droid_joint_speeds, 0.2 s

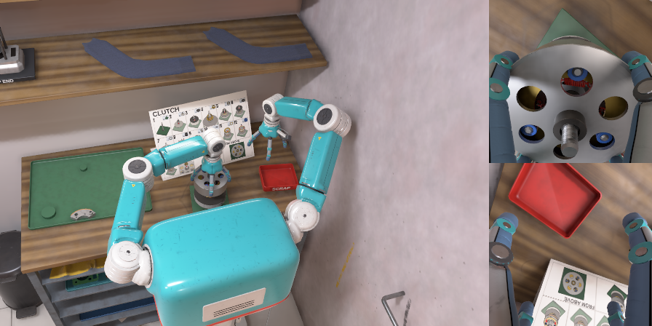R joints 126 63 -140 91 132 -60 -49, 496 -357 192, 0 1 -100, 31 95 1, 126, tips 0 -73 123, 72 0 123, 0 72 123, -72 0 123. L joints 95 5 -71 66 -91 91 63, 425 -101 144, 0 1 -100, 96 -29 0, 126, tips 0 71 122, 71 0 123, 0 -69 123, -69 0 123. Torso joints 417. Base. Camera -641 273 1555, 59 -28 -75, -34 -94 9

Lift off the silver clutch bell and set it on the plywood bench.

[0.01, 0.01, -0.01, 0.02, -0.01, 0.00, 0.01, 0.00, 0.000, 0.000, 0.000, 0.000, 0.000, 0.000, 0.000, 0.000, 0.000, 0.000, 0.000, 0.000, 0.06, 0.03, 0.04, 0.03, 0.04, 0.05, 0.02, 0.12, 0.000, 0.000, 0.000, 0.000, 0.000, 0.000, 0.000, 0.000, 0.000, 0.000, 0.000, 0.000, 0.000, 0.000, 0.000, 0.00]
